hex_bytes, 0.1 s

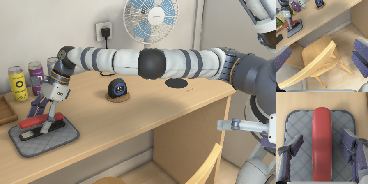R -314 546 797, -44 84 -32, -59 0 81, 80. L 217 374 514, -49 51 71, 86 42 29, 120. Camera 1344, 0 48 88, 100 0 0

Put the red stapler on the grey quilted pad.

7FD8017C9800800800547800800800800800800000
